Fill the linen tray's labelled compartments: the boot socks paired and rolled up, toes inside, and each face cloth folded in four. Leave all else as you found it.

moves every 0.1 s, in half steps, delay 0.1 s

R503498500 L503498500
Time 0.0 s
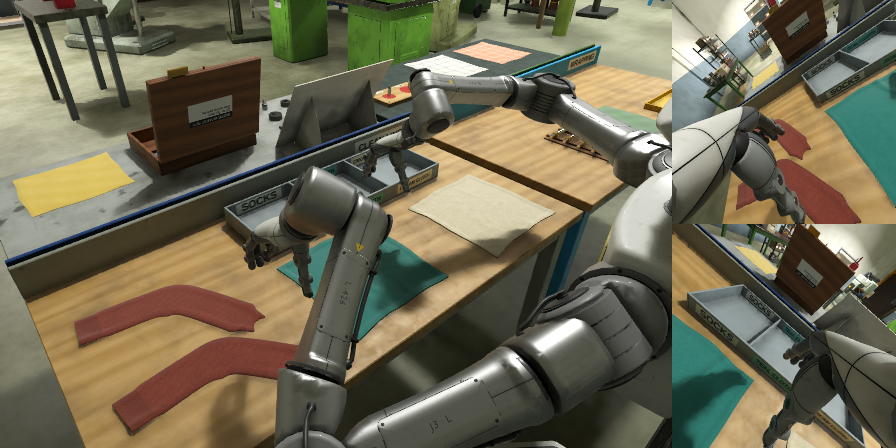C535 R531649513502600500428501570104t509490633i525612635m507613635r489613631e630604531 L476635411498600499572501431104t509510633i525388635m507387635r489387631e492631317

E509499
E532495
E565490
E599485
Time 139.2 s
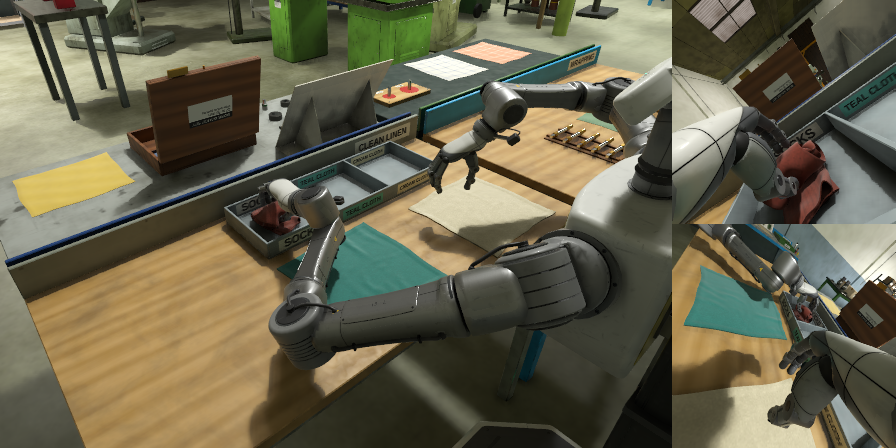C535 R577658520501600501400501498060t512513634i525588636m507588635r488589631e683613546 L460672519464583541552555435046t514480634i525418635m507418635r488418631e485655393

hold
hold
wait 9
L502482496497500497500t500502500i500498500m500498500r500498500
L503464494493500493500t499505500i500495500m500495500r500494500e484460507
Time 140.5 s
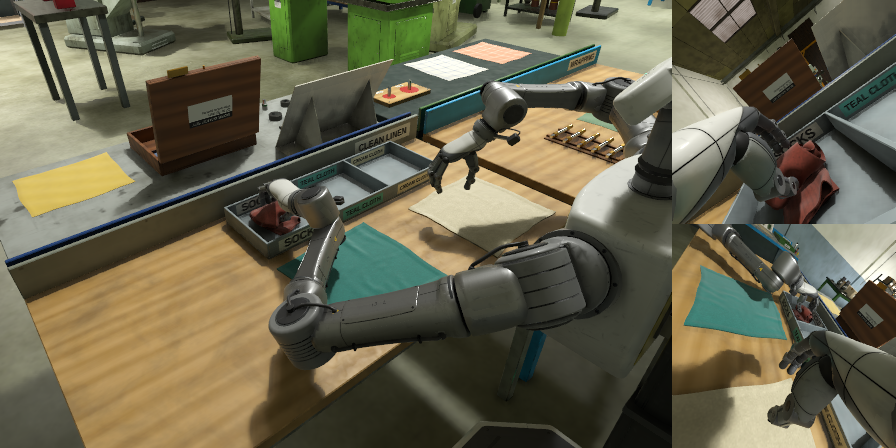C535 R577658520501600501400501498060t512513634i525588636m507588635r488589631e683613546 L460672519464583541552555435046t514480634i525418635m507418635r488418631e485655393

L503454494488500490500t499507500i500494500m500493500r500493500
L503454494486500488500t499505500
L503462497483500485500
L500468500482500484500
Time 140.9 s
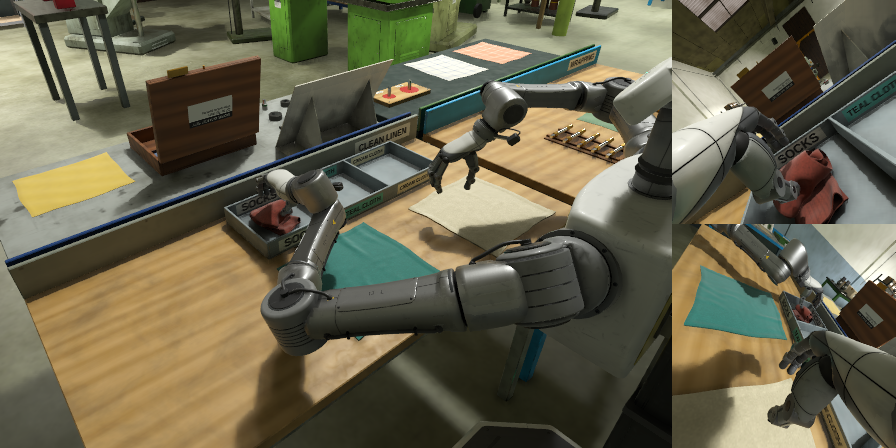C535 R577658520501600501400501498060t512513634i525588636m507588635r488589631e683613546 L460665518469588535555547431058t513486634i525412635m507412635r488411631e482646395

L499474501481500485500
L499476501481500485500
L499480501481500485500
L497482503481500485500
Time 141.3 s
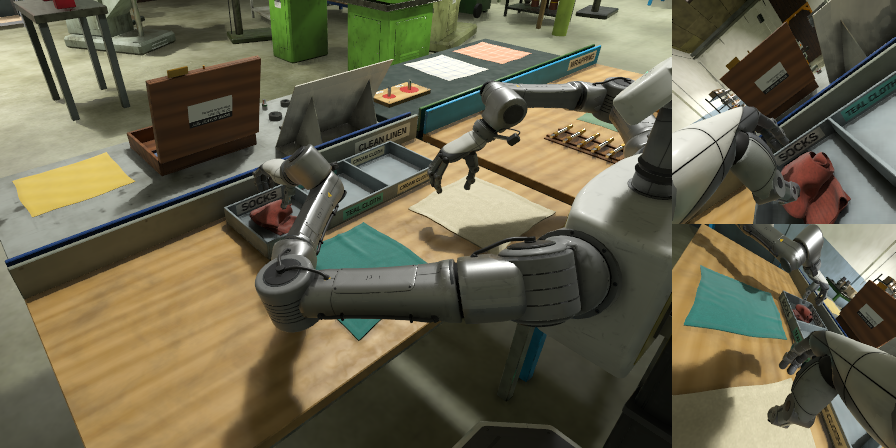C535 R577658520502600501400502498060t512513634i525588636m507588635r488589631e683613546 L460660518479595523559531426059t512487634i525412635m507411635r488411631e480637399

L497486503483500485500
L497488503486500488500
L497492503488500490500
L499494501489500491500
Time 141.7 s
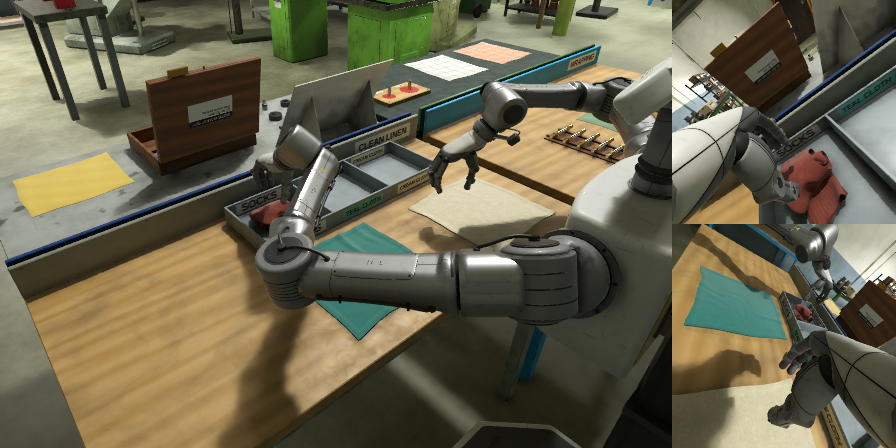C535 R577658520501600501400502498060t512513634i525588636m507588635r488589631e683613546 L460658519489599512562516423059t512487634i525412635m507411635r488411631e480630405

L500496500
hold
hold
L491500505499498499500t501497500i500502500m500501500r500502500
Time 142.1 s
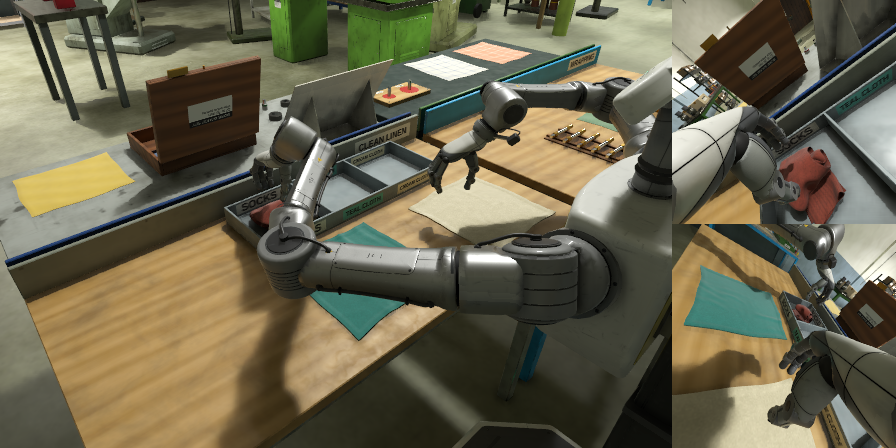C535 R577658520501600501400501498060t512513634i525588636m507588635r488589631e683613546 L459657519493600507562510422059t512487634i525412635m507411635r488411631e481628408

L483502514496498496500t501494500i500505500m500505500r500505500
L480504522493498496500t502491500i500508500m500508500r500508500
L478508523492496494500t502489500i500510500m500510500r500510500e517484544
L478510523492496494500t502490500i500511500m500511500r500511500
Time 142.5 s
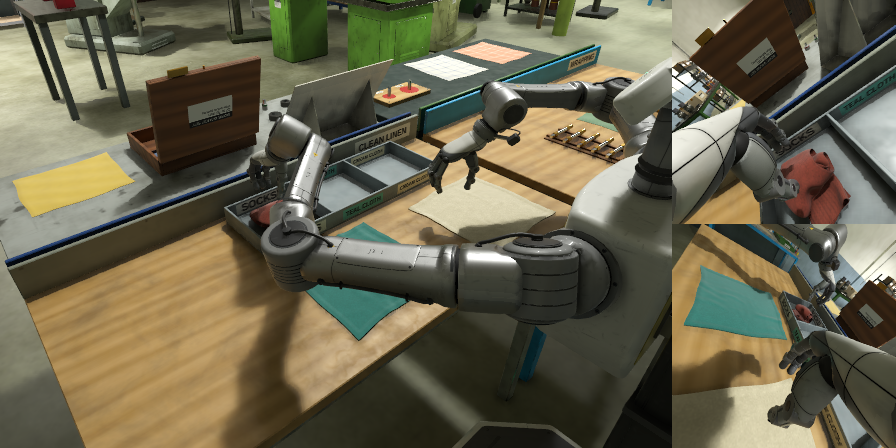C535 R577658520501600501400502498060t512513634i525588636m507588635r488589631e683613546 L456658522495600504563506423049t513481634i525417635m507416635r488416631e482626412

L475512523493496493500t502490500i500511500m500511500r500511500
L478516521492496491500t502491500m500511500r500511500
L481518521490494493500t500497500i500505500m500505500r500505500
L487520512492494494500t500497500i500504500m500504500r500504500
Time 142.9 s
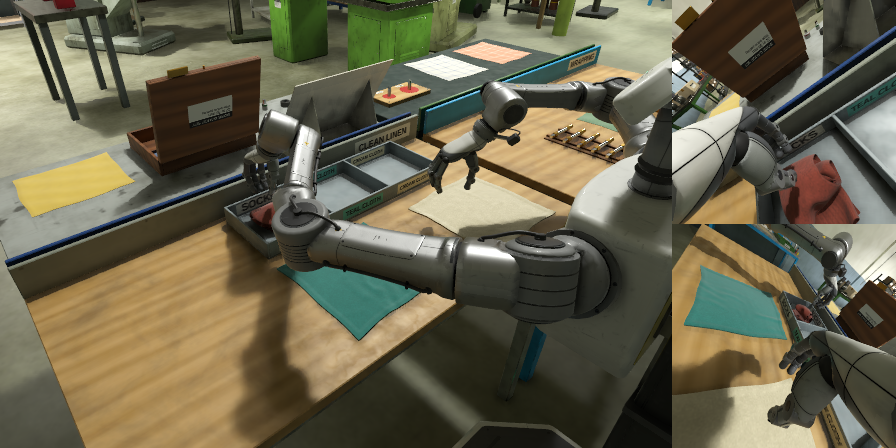C535 R577658520502600501400502498060t512513634i525588636m507588635r488589631e683613546 L452661527502600497565497424023t515469634i525430636m507430635r488430631e486623422

L493518507493496496500i500502500m500501500
L497522500t501490497i500506498m499503499
L500524497499498499500t500499500i500501500m500501500
L500526494t500496499i500503499m500501500
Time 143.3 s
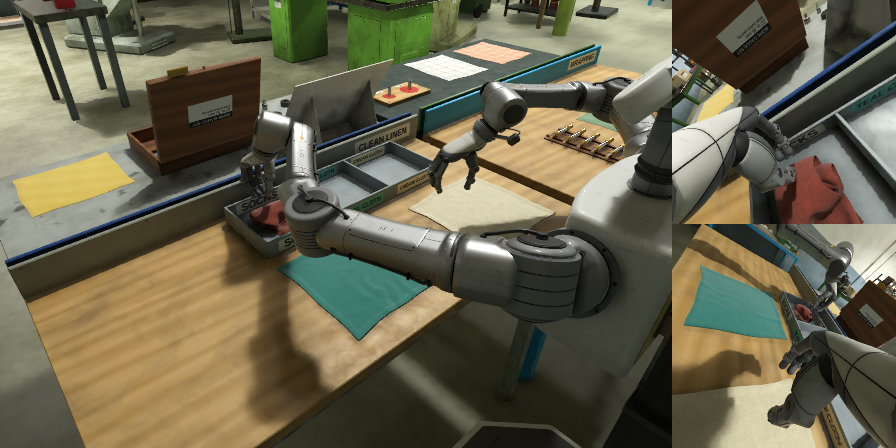C535 R577658520501600501400501498060t512513634i525588636m507588635r488589631e683613546 L450666530506599492567490426014t516464634i525434635m507433635r488433631e491623430

L500524497500498500500t499504502i500498501m500500501
L501522499t500502501
L503516497500498500500
L509506492
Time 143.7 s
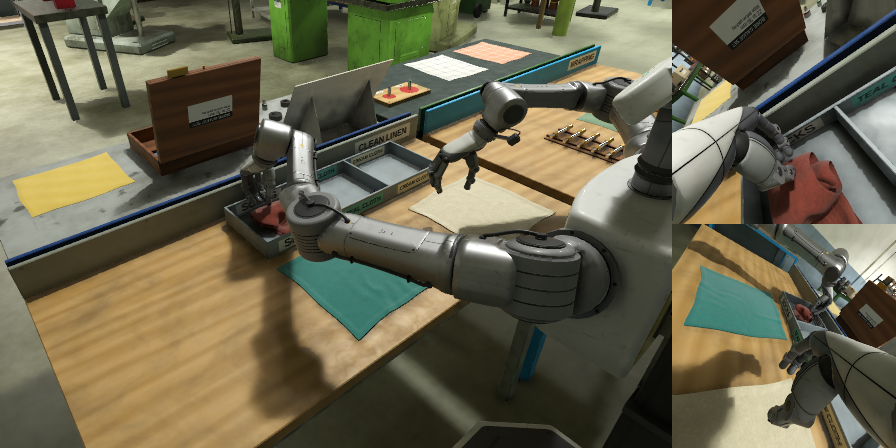C535 R577658520501600501400501498060t512513634i525588636m507588635r488589631e683613546 L450671530506599491568489427014t516465634i525435635m506434636r488434631e491626430

L513498488
L515494483
L515496483
L515496483501500501500
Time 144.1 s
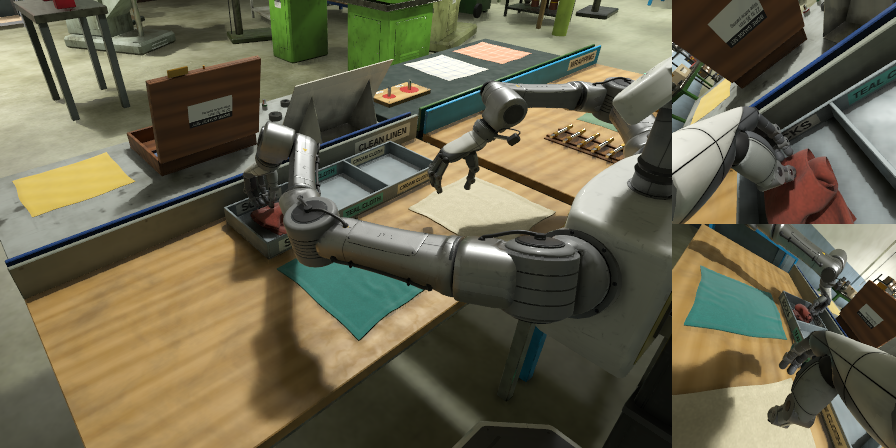C535 R577658520501600501400501498060t512513634i525588636m507588635r488589631e683613546 L452672528506599491568489428014t516465634i525434636m506434636r488434631e490627427

L516498485
L515498483
L515498483
L516498485501502501500
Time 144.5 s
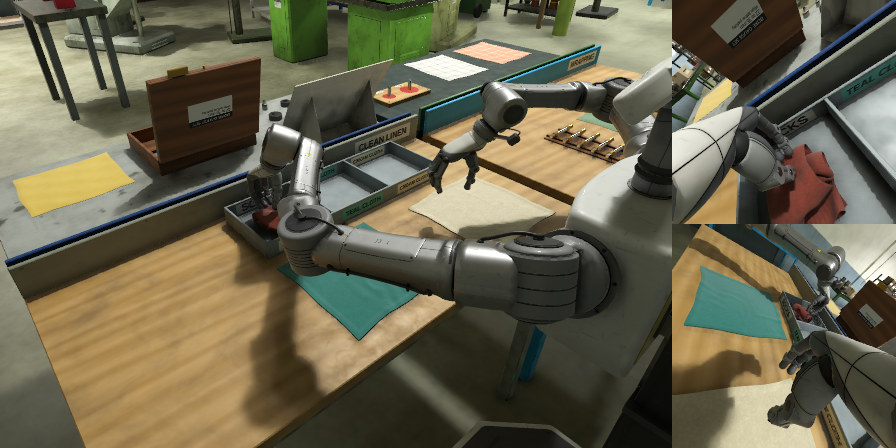C535 R577658520501600501400501498060t512513634i525588636m507588635r488589631e683613546 L454672525505600492569491428014t516465634i525434636m506434636r488434631e487629423

L516498485e493502484
L515498483501500501500e493502484
L515498483503500500500e493504484
L515500483503500500500e495508486
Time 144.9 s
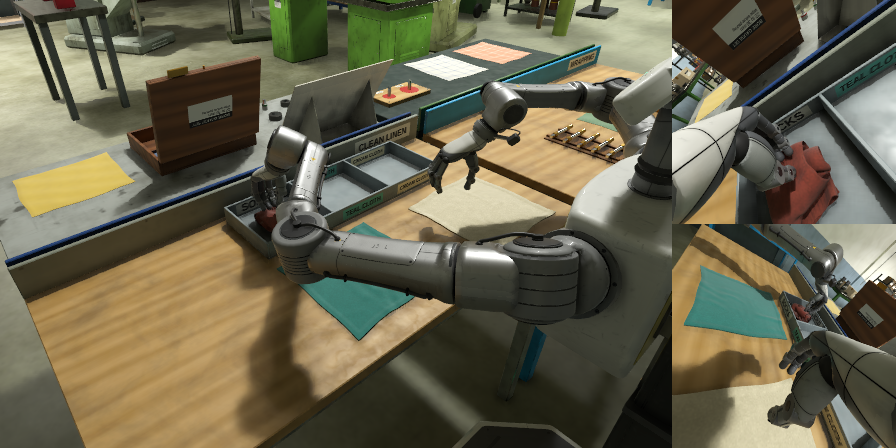C535 R577658520501600501400501498060t512513634i525588636m507588635r488589631e683613546 L458672522504600493568492427014t516465634i525434636m506434636r488434631e485629418

L515500486501500501500e497508489
L512500492501500501500e500506497
Le501502501
hold
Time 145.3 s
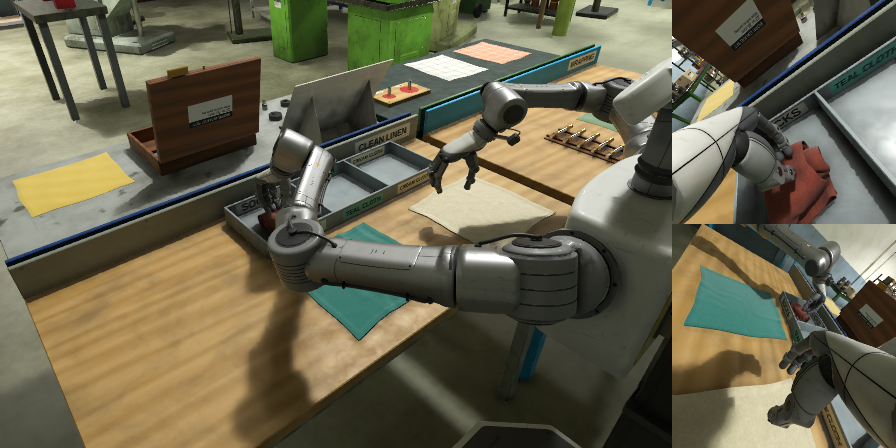C535 R577658520501600501400501498060t512513634i525588636m507588635r488589631e683613546 L460672520503600495568494427014t516465634i525434636m506434636r488434631e484631415

L500498497
hold
hold
L504498493
L510498490
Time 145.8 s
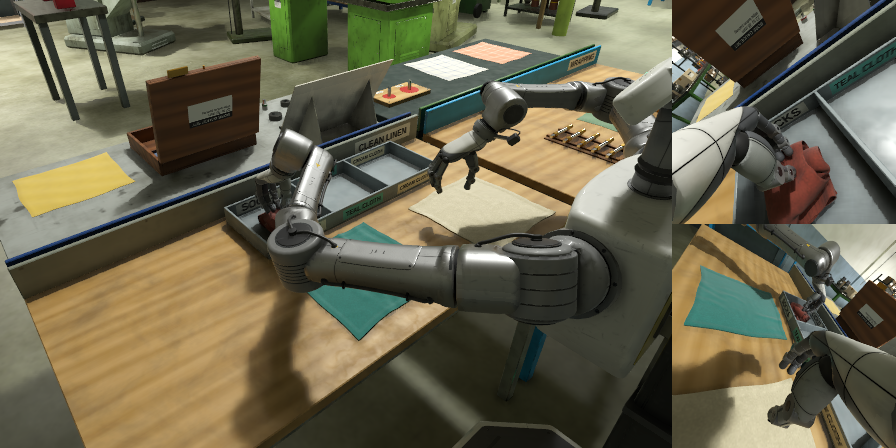C535 R577658520501600501400501498060t512513634i525588636m507588635r488589631e683613546 L460672520503600495568494427014t516465634i525434636m506434636r488434631e484630415

L513498488499500499500
L516498488
L517498486499500499500
L517500484499500499500
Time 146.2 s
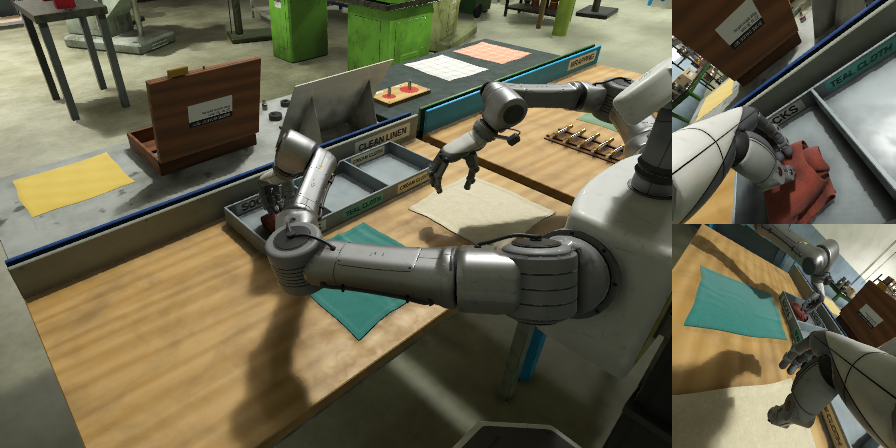C535 R577658520501600501400501498060t512513634i525588636m507588635r488589631e683613546 L463672518504600494568493427014t516465634i525434636m506434636r488434631e483631413

L519500482
L519500482499500499500
L519498485497500497500
L517500486
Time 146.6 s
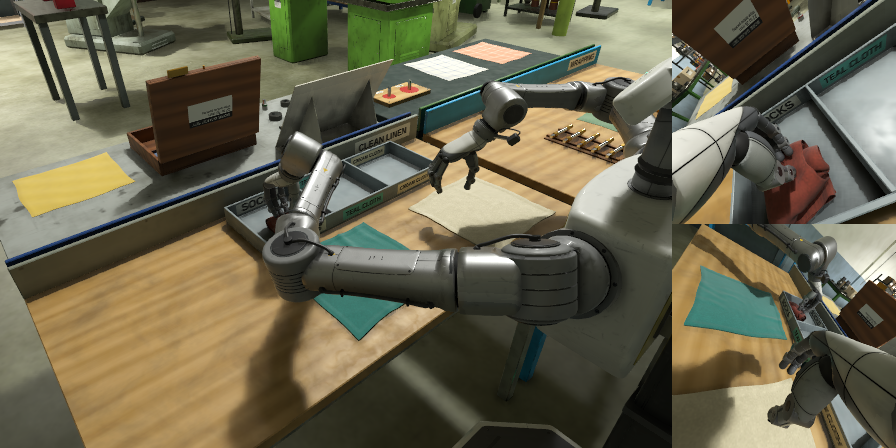C535 R577658520501600501400501498060t512513634i525588636m507588635r488589631e683613546 L466672515504600493568492427014t516465634i525434636m506434636r488434631e482632410

L514500489
L512500489
hold
hold
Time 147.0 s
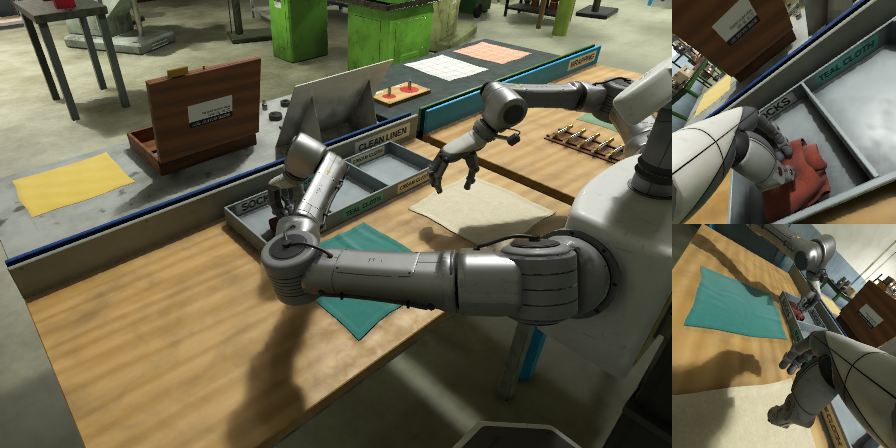C535 R577658520501600501400501498060t512513634i525588636m507588635r488589631e683613546 L469673513505600493568491427014t516465634i525434636m506434636r488434631e482632409

hold
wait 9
L500490497
L500480497
L500472497501500501500
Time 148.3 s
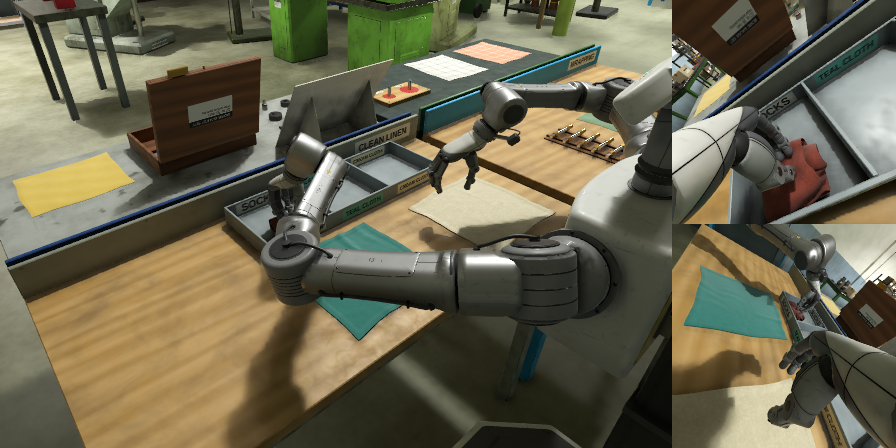C535 R577658520501600501400501498060t512513634i525588636m507588635r488589631e683613546 L469672513505600492568491427014t516465634i525434636m506434636r488434631e482632409

L501470499
L500466497503500503500
L500462494504502504500
L502462490505502506500
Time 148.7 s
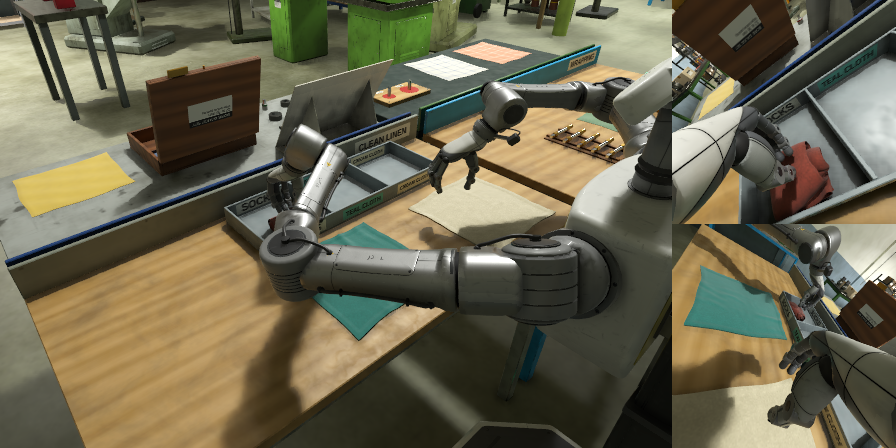C535 R577658520501600501400501498060t512513634i525588636m507588635r488589631e683613546 L469666513504600494568492427014t516465634i525434636m506434636r488434631e481629408

L505464487505502506500e493482487
L505466485504504504500
L503468483506504503500
L502474484504502502500
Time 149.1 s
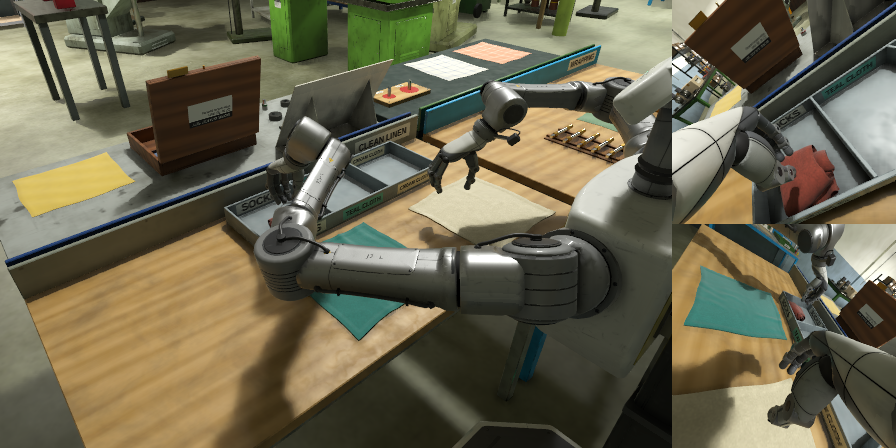C535 R577658520501600501400501498060t512513634i525588636m507588635r488589631e683613546 L469659511500600497567498426014t516465634i525434636m506434636r488434631e479626405

L502478484503502503500
hold
L503494494
hold
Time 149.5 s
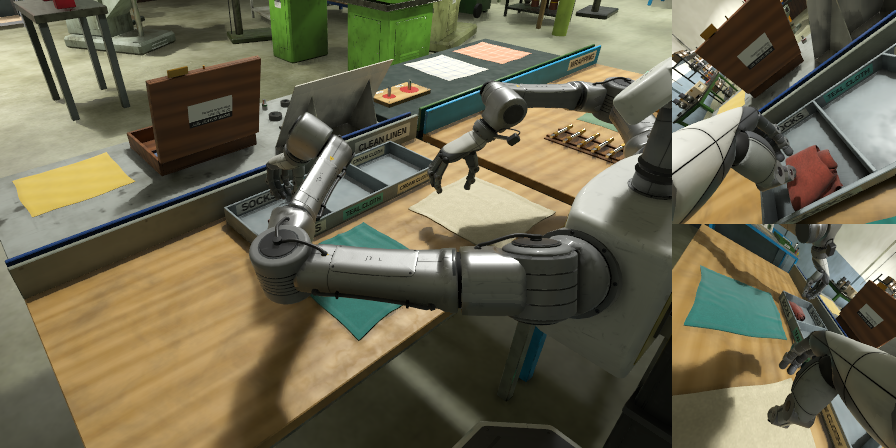C535 R577658520501600501400501498060t512513634i525588636m507588635r488589631e683613546 L470655509498600500566501425014t516465634i525434636m506434636r488434631e478625402

hold
R489500486500506500500t501504500i500498500m500498500r500498500 L506500480t500501500i500499500m500499500r500499500
R477500472500510500500t500502500i500499500m500499500r500495500 L515500461t499505500i500495500m500495500r500495500
R466500464500514500500t501510499i500495500m500497500 L520500445t499508500i500492500m500492500r500492500
R463500461501516501500t500502500i500499500m500498500r500499500 L521502441t498510500i500490500m500490500r500490500
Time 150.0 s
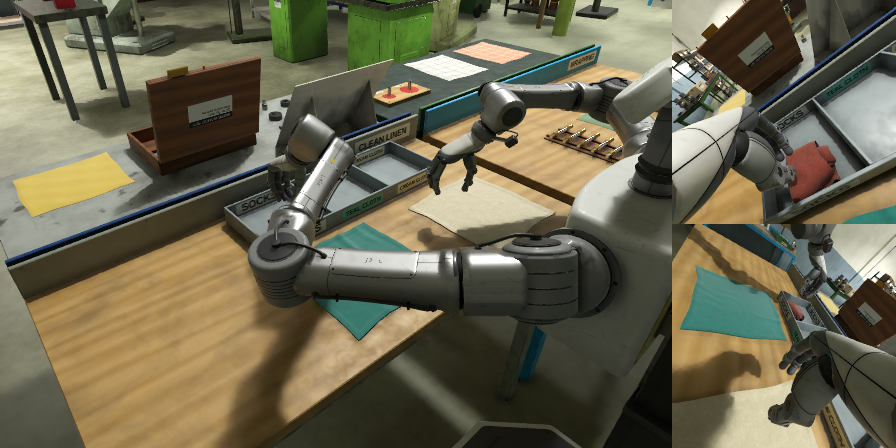C535 R575658518501600501400501501056t513515634i525587636m506587636r489587631e680613547 L471655505498600499566501425017t516466634i525433636m506432636r488432631e478625398

R462498459501518501500t500502500i500498500r500499500 L523502440t498510500i500489500m500489500r500489500
R462498459501518501500t500498500i500499500m500498500 L526502437500502500500t498510500i500490500m500490500r500490500
R460502458500520500500 L526504434
R459506456500522500500 L526506431
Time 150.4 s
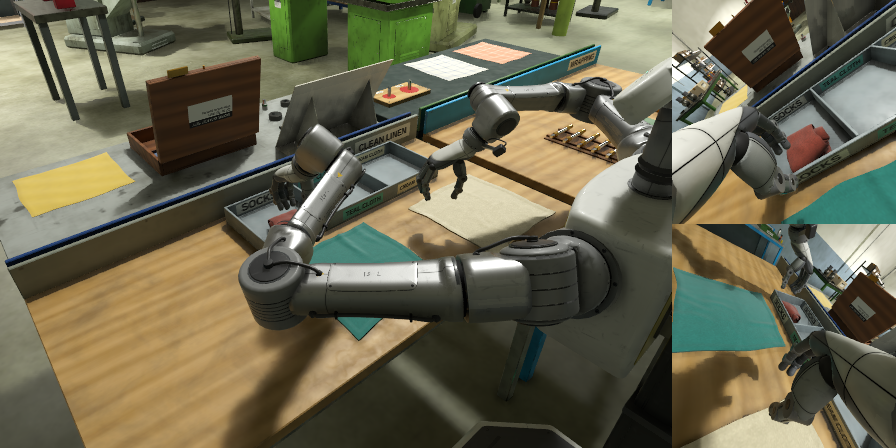C535 R566658510501600501401501514050t513518634i525585636m506585636r489584632e667613549 L475655493497600500566502425043t514479635i525419636m506419636r488418631e476626387

R456506456501522501500 L526508431e497494442
R456506456501524501500 L527508430e499490441
R456506456501524501500 L529508431500502500500
R457510458503526500500 L527512433
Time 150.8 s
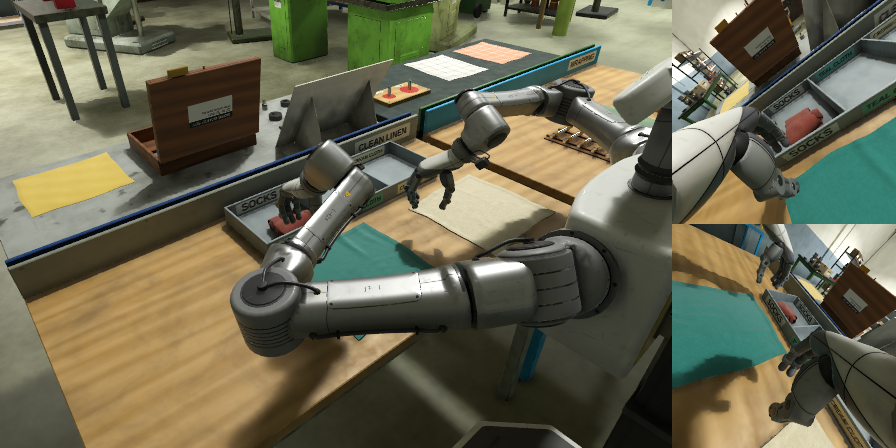C535 R557660501501600501404501530050t513518634i525584636m506584636r489584632e650614548 L480657479497600501565502424050t513482635i525416636m506416636r488416631e475625374

R460510461503526500500 L526512437
R464514465501528501500 L524514438
R467516468501528501500 L524516444499502499500
R470516471501528501500 L523518448
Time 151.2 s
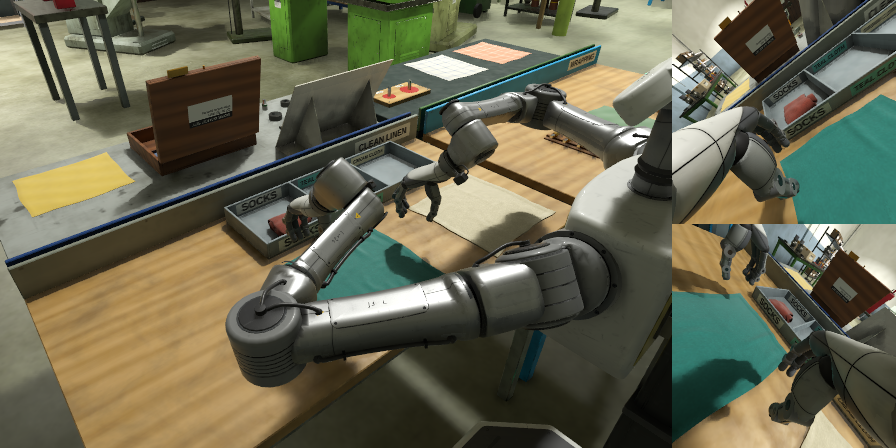C535 R548663493501600501412501547050t513518634i525584636m506584636r489584632e631616545 L485660466497600501565503424050t513482635i525416636m506416636r488416631e476624361

R472518474501528501500 L518518455500502500500
R475518477501528501500 L517520459
R478520482501524501500 L514522465
R482522487500520500500 L514522471
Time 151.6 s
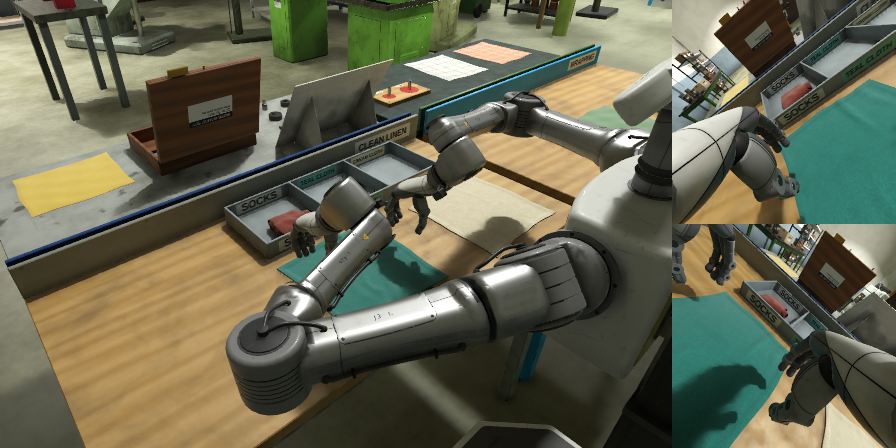C535 R542666488501600501423500564050t513518634i525584636m506584636r489584632e617618539 L489664456497600501564503423050t513482635i525416636m506416636r488416631e478623351

R485526490500516500500 L511528476
R485530493500514500500 L510534479e510538479
R487532493501512501500 L509536483e512554483
R490532493501510501500e481510485 L507536487e510546488
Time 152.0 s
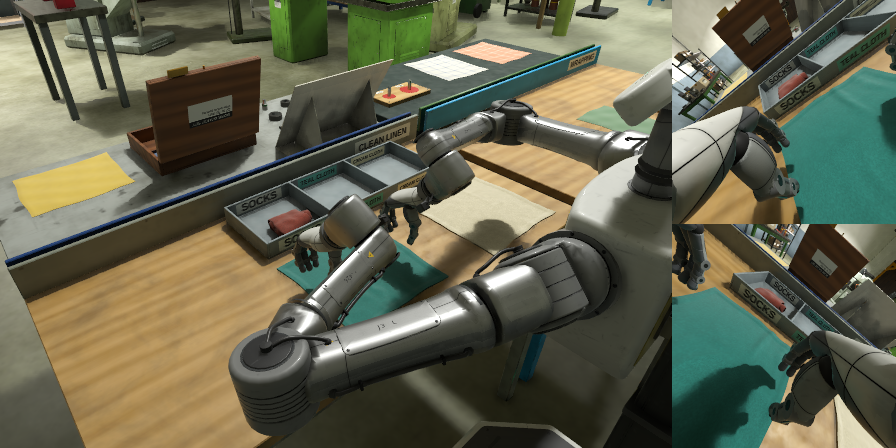C535 R537672485501600501432500574050t513518634i525584636m506584636r489584632e610622535 L490670451497600501564503423050t513482635i525416636m506416636r488416631e480626345

R496528496500508500500e485498490 L506532492e507530493
R500522497500506500500e489492494 L504526496
R503516500 L504520499
R503514500 L503518500
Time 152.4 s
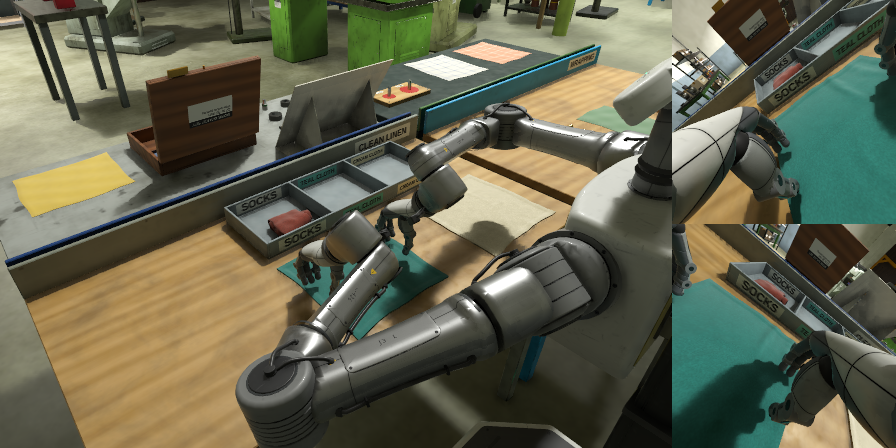C535 R536678484501600501437500578050t513518634i525584636m506584636r489584632e607623532 L491677449497600501564503423050t513482635i525416636m506416636r488416631e482633343

R503514500 L503514500
R503512500 L504512499
R503508500 L504508499
R503508500 L501508499
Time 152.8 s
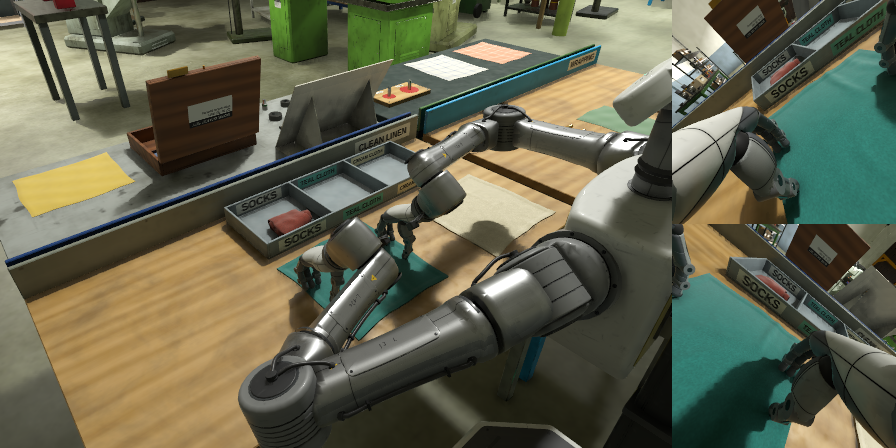C535 R536681484501600501437500578050t513518634i525584636m506584635r489584632e607624532 L491681449497600501564503423050t513482635i525416636m506416636r488416631e483636343

hold
hold
hold
Ri500499500 Lt500500499
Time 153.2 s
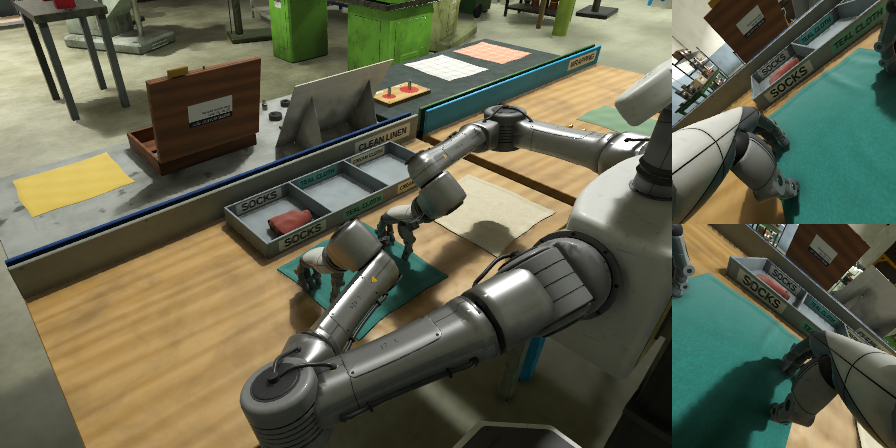C535 R536682484501600501437500578050t513518634i525584636m506584635r489584632e607624532 L491681449497600501564503423050t513482634i525416636m506416635r488416631e483636343

R503506500 L501506499
hold
R503508500 L501506499
hold
Rt500501501 Lm500501500
Lt500499501
Rt500501500i500499499
Rt500502500i500498500m500498500r500498500 Lt500498501i500502500m500502500r500502500
R503508500t501505500i500495500m500495500r500495500 Lt501495500i500505500m500505500r500505500
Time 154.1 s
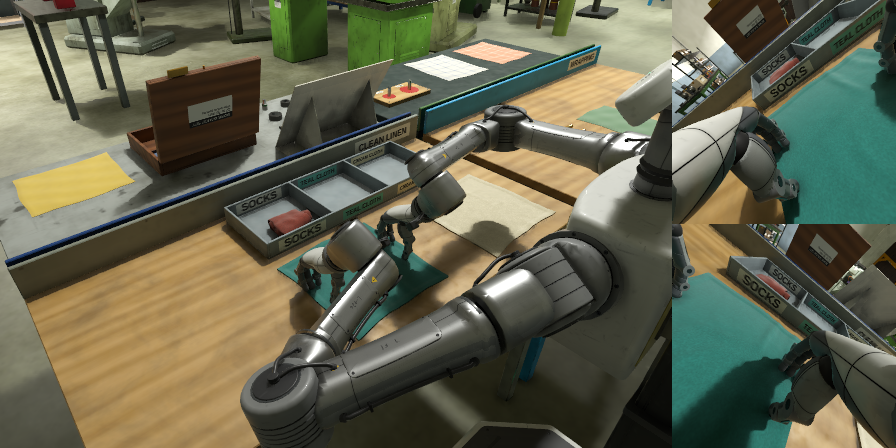C535 R536682484501600501437500578049t513518634i525583635m506584635r489584632e607624532 L491681449497600501564503423050t513482634i525416635m506416635r488416631e483636343

Rr500495500
Ri500495500m500495500r500495500 Li500505500m500505500r500505500
R503506500t501506500i500495500m500495500r500495500 Lt501495500i500505500m500505500r500505500
Ri500495500m500495500r500495500 Li500505500m500505500r500505500
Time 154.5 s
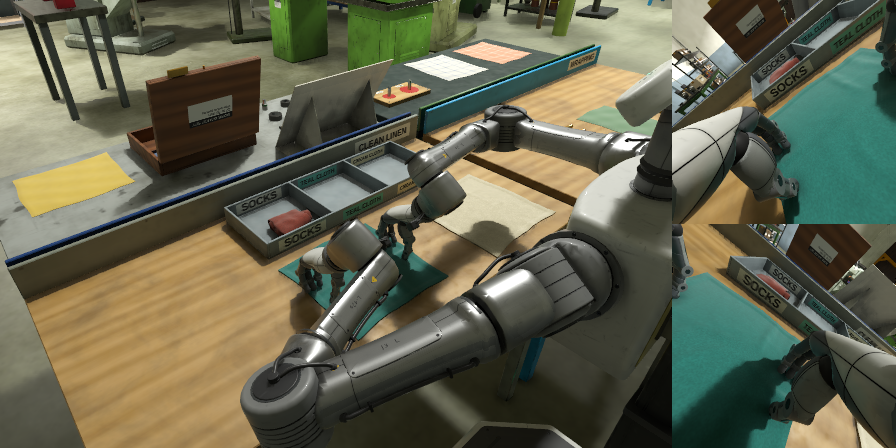C535 R536682484501600501437500578043t513519635i525578635m506578635r489578632e607624532 L491681449497600501564503423043t513481634i525421636m506422635r488422631e483636343

Rt501506500i500495500m500495500r500494500 Lt501495500i500505500m500505500r500505500
R503506503t501507500i500495500m500495500r500494500 Lt501494500i500506500m500505500r500505500
Ri500495500m500495500r500494500 Li500506500m500505500r500505500
Rt501508499i500494500m500495500r500494500 Lt501494500i500506500m500505500r500505500
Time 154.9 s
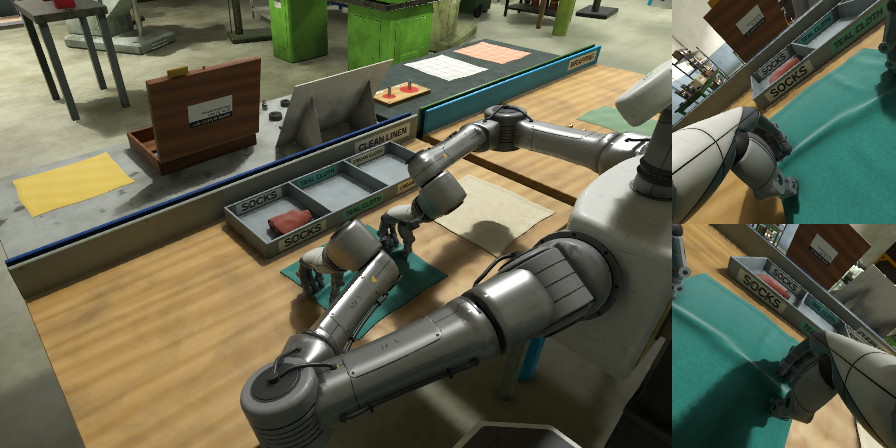C535 R536682484501600501437500578035t514522635i525572636m507572635r489570632e607624532 L491681449497600501564503423036t514480634i525428636m506428635r488428631e483636343

Rt501504499i500494500m500495500r500494500 Lt501493500i500506500m500505500r500505500
Ri500494500m500495500r500494500 Lt501493500i500506500m500505500r500505500
Rt500501500i500494500m500495500r500494500 Lt501492500i500506500m500505500r500505500
Ri500494500m500495500r500494500 L501506499t501492499i500507499m500505500r500505500
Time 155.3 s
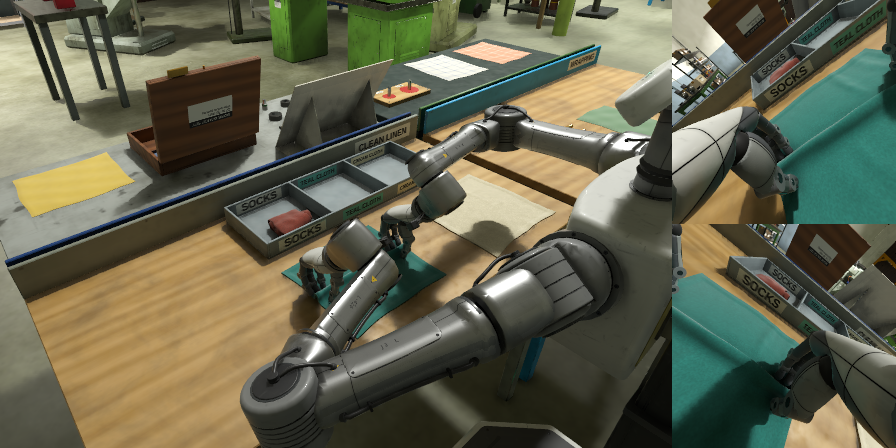C535 R536682484501600501437500578025t514524634i525566636m507566635r489563632e607624532 L491681449497600501564502423026t514477635i525435636m507434635r488435631e483636343

Ri500493500m500495500r500494500 Lt501491499i500507499m500505500r500505500
Ri500493500m500495500r500494500 Lt501492500i500506500m500505500r500505500
Ri500493499m500495500r500494500 Lt501493500i500505500m500505500r500505500
Ri500492499m500495500r500495499 Lt501493500i500505500m500505500r500505500
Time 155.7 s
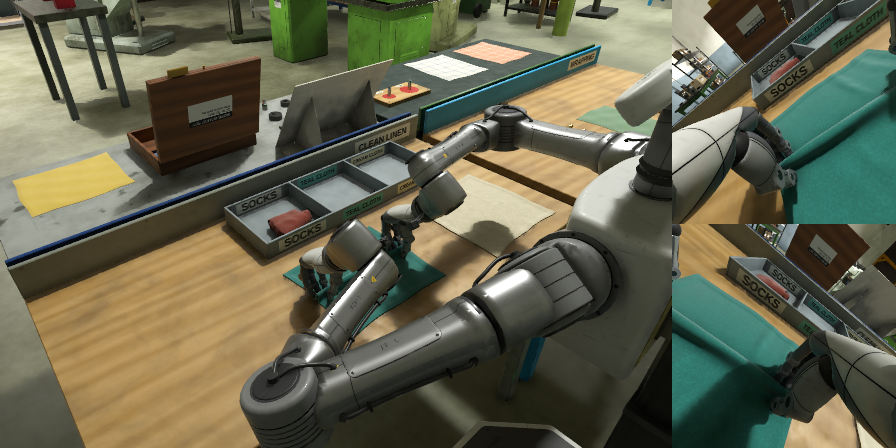C535 R536682484501600501437500578019t514524634i525558636m507560635r489555632e607624532 L491681449497600501564503423012t515470635i525442636m507440635r488441632e483636343

Rm500495500 Lt501492499i500506499m500505500r500506500
Rm500495500 Lt501492499m500505500r500505500
Rt501505500i499499500m500498500 Lt501497499m500505500
Rt502513498i499497499m500499499 Lt501489498i499504499m500502499
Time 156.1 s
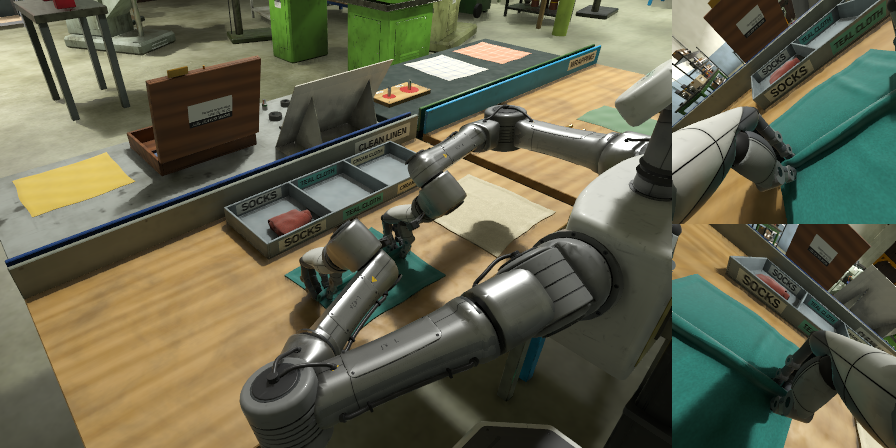C535 R536682484501600501437500578011t514525634i525552635m507553635r489551631e607624532 L491681449497600501564503423003t516466635i525447635m507446636r488448632e483636343

Rt502521496i498493497m499497498 Lt502481495i497508497m499504498
Rt503525493i497490495m499495497 Lt503474492i497511495m499505497
Rt502520494 Lt503475492i497511495
Rt502519494m500495498 Lt503476492
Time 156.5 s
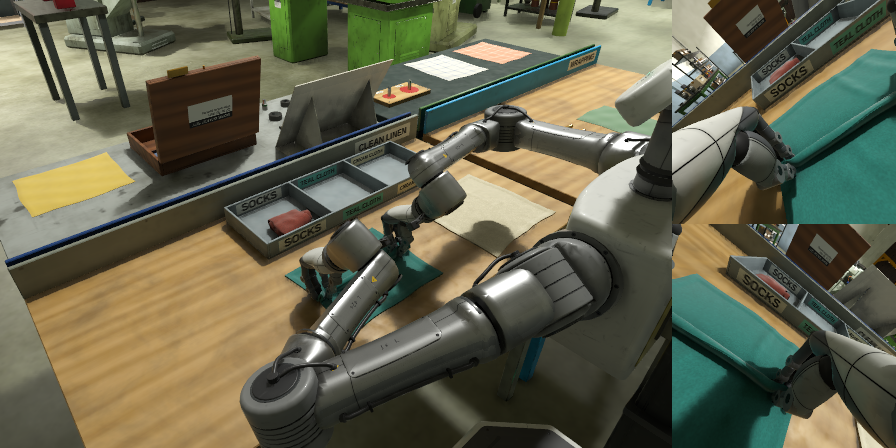C535 R536682484501600501437500578002t516534634i524551634m506552634r489551631e607624532 L491681449497600501564503423000t516464635i526448635m506447635r488448632e483636343

Rt502519494i498490496 Lt503477492m500506497
Rt502519494 Lt503477492i496512495
Rt502519494i497489495m500494498 Lt503477492
R501502501t502520494m500493498 L500504500t503477492
R501500501t502521494 L500500500t503477492
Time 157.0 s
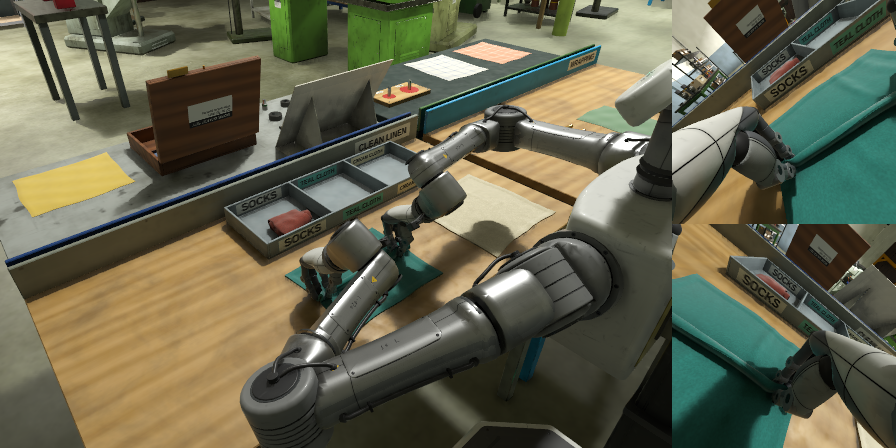C535 R536682484501600501437500578001t516534634i525550634m506552635r489551631e607624532 L491681449497600501564503423000t516463635i524448635m507447635r488448632e483636343

R503498500t502521494 L501498499t503477492
Rt502521493 L501498499t503477492
Rt502521493 Lt503477492
Rt502521493 L503498500t503477492
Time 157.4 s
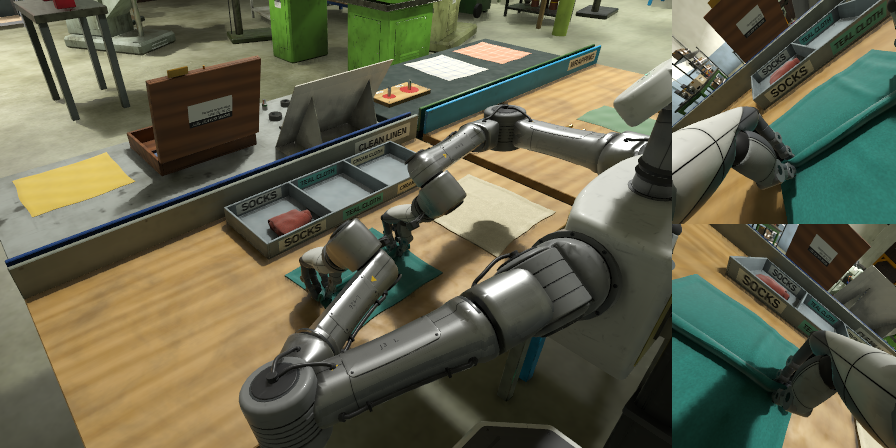C535 R536682484501600501437500578001t516534634i524551635m508552636r489551631e607624532 L491681449497600501564503423000t516464635i524448635m507447635r488448632e483636343

Rt502521493 Lt503477492
Rt502521493 Lt503477492
Rt502521493 Lt503477492
Rt502521493 Lt503477492
Rt502521493 Lt503477492
Rt502521493 Lt503477492
Rt502521493 Lt503477492
Rt502521493 Lt503477492
Rt502521493 Lt503477492
Rt502521493 L503500500t503477492
Rt502521493 Lt503477492
Rt502521493 Lt503477492
Rt502521493 Lt503477492
Rt502521493 L503498500t503477492
R503492500t502521493 L503492500t503477492
R503484500t502521493 L503484500t503477492
R501476501t502521493 L501476501t503477492
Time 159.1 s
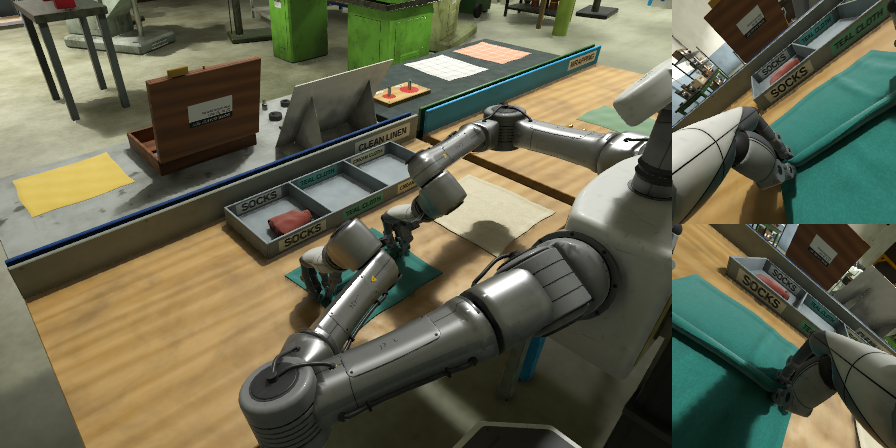C535 R536681484501600501437500578001t516534634i524551635m508552636r489551631e607623532 L491680449497600501564503423000t516464635i524448635m507447635r488448632e483636343

R501470501t502521493 L501472501t503477492
R500468503t502521493 L498468504t503477492
R498468504t502521493 L497464506t503477492
R497466506t502521493 L496464507t503477492
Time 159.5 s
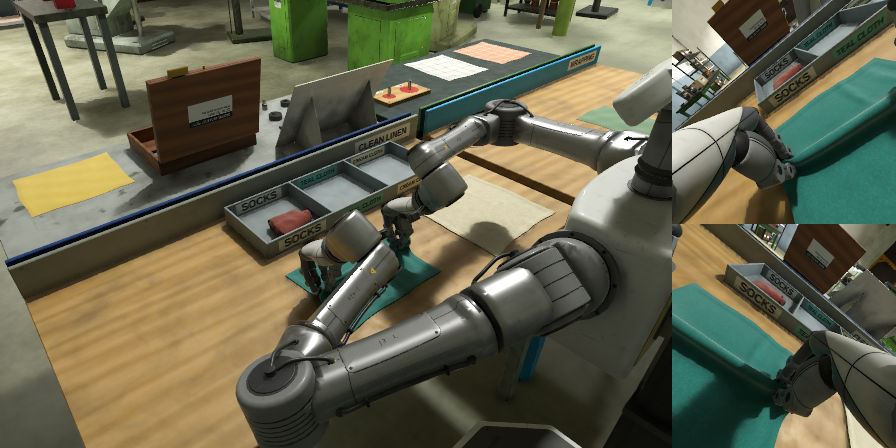C535 R535676485501600501437500578001t516534634i524551635m508552636r489551631e607620533 L491675449497600501564503423000t516464635i524448635m507447635r488448632e482632344

R496462507t502521493 L496464507t503477492
R496462507t502521493 L497462508t503477492
R495462510t502521493 L495458510t503477492
R494460511t502521493e503482503 L494460511t503477492
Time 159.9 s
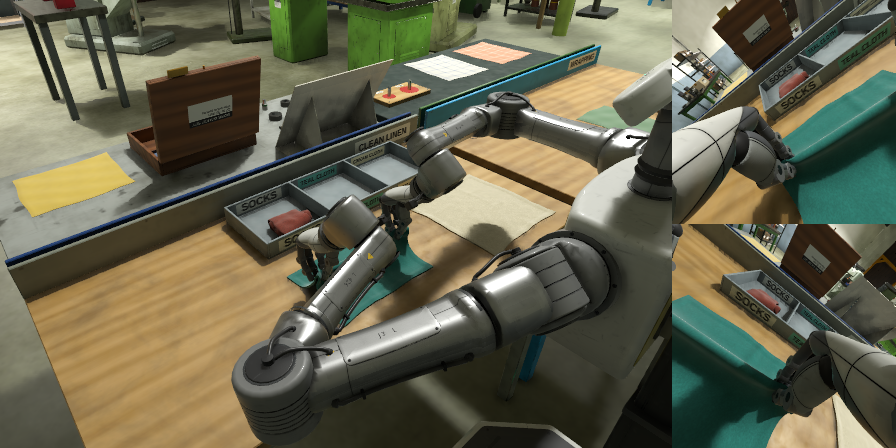C535 R534669486501600501437500578001t516534634i524551635m508552636r489551631e607615533 L490668451497600501564503423000t516464635i524448635m507447635r488448632e481628345

R491458514t502521493e503484503 L491458511t503477492
R490458515t502521493 L490458515501500501500t503477492
R490458518501500501500t502521493 L488458519t503477492
R487460521t502521493 L487460524t503477492
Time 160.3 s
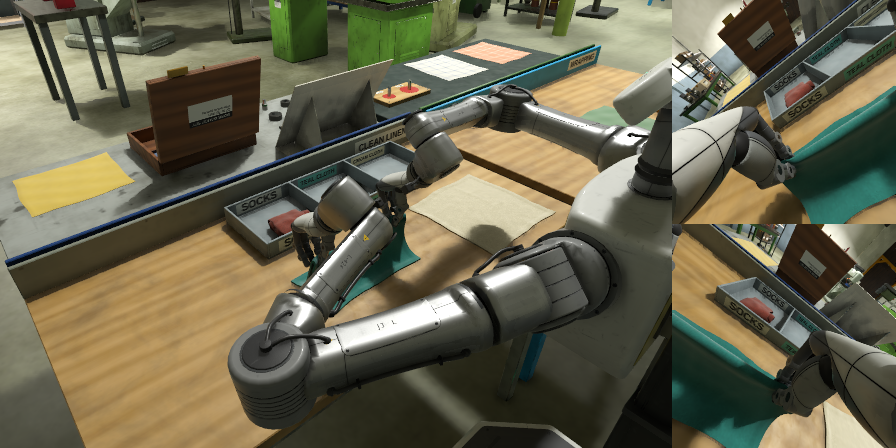C535 R532660489501600501437500578001t516534634i524551635m508552636r489551631e607611534 L487660454497600501564503423000t516463635i524448635m507447635r488448632e479624348

R485462522501500501500t502521493 L482460525501500501500t503477492
R482466525t502521493 L482466525t503477492
R481470526t502521493 L482470525501500501500t503477492
R481476526501500501500t502521493 L482476525t503477492
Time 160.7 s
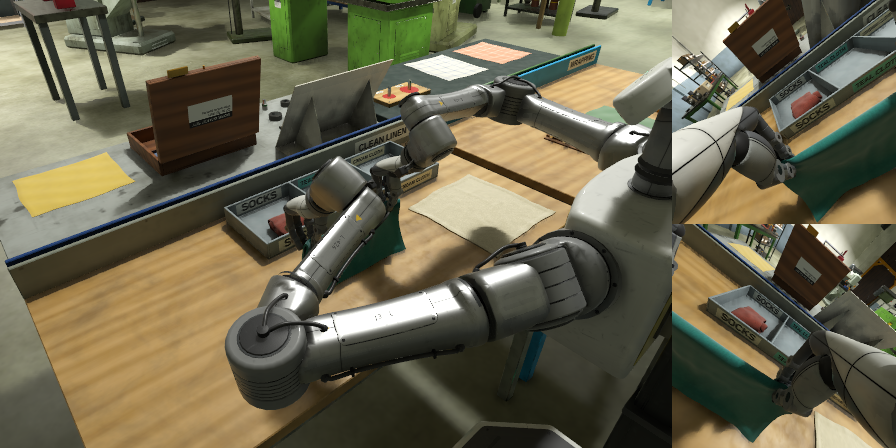C535 R528653494500600502437499578001t516535634i524551635m508552636r489551631e608606534 L483653459497600502564504423000t516463635i524448635m507447635r488448632e478622353

R482480525t502521493 L481482524501500501500t503477492
R482484525t502521493 L480484525t503477492
R481486526500500503500t502521493 L481486526t503477492
R480490525501500504500t502521493 L481488526503500503500t503477492
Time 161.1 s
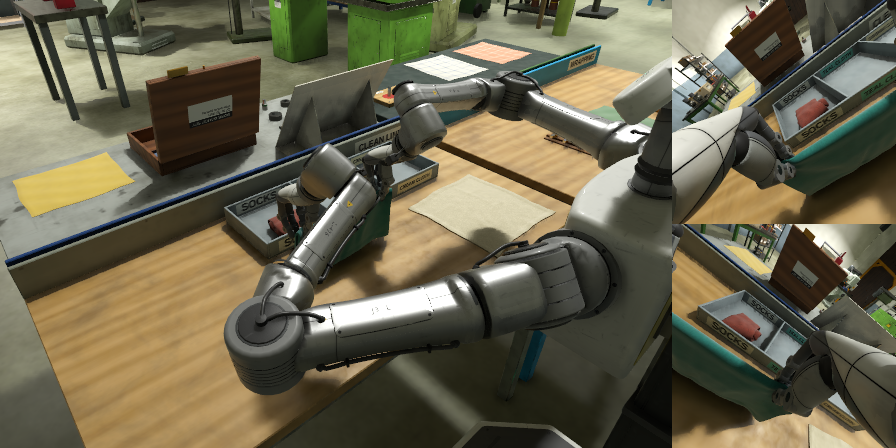C535 R524649499500600503437498578001t516535634i524551635m508552636r489551631e608603534 L479649464496600502563504423000t516463635i524448635m507447635r488448632e477621358

R481492526t502521493 L481492524t503477492
R482492522501500501500t502521493e494508497 L481492521t503477492
R484494521t502521493 L484494521t503477492e497500523
R485496519t502521493 L485494519t503477492
